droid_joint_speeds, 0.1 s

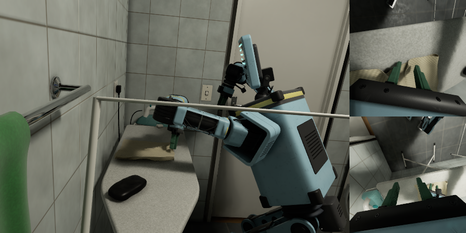R joints 153 23 -79 115 -66 88 -128, 367 -11 1097, 18 18 -97, -71 70 0, 46. L joints 140 45 -108 115 100 -102 89, 437 270 909, -14 33 -93, -36 86 36, 34. Torso joints 343. Camera -317 1166 1374, 63 -74 -25, -74 -66 9

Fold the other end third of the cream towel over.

[0.01, -0.01, 0.00, -0.01, 0.00, 0.00, 0.00, 0.58, 0.15, -0.14, 0.01, -0.16, 0.14, 0.11, -0.14, 0.69, -0.002]
